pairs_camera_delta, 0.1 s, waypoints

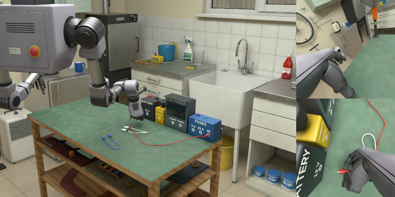R -62 109 1881, -9 47 88, 32 85 -42, 0, tips 13 35 108, 22 54 109, 5 45 63, -12 43 56, -28 40 51. L -647 -55 1917, 15 91 38, 34 32 -89, 96, tips 15 12 123, 26 -105 124, 5 -106 125, -16 -106 122, -40 -102 103. Base. Camera 741, 0 -95 -32

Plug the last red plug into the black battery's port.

R: position x=+5 y=+8 z=+7 rotation rx=-0.4 ry=+1.0 rz=+1.1 grip=+1 thumb thumb_x=+4 thumb_y=+13 thumb_z=-7 index index_x=-1 index_y=-13 index_z=-8 middle middle_x=+0 middle_y=+0 middle_z=+0 ring ring_x=+0 ring_y=-1 ring_z=+1 little little_x=+0 little_y=-1 little_z=+0 | L: position x=+0 y=+0 z=+0 rotation rx=-0.4 ry=+0.3 rz=+0.3 | base forward=+0 left=+0 turn_left=+0.0
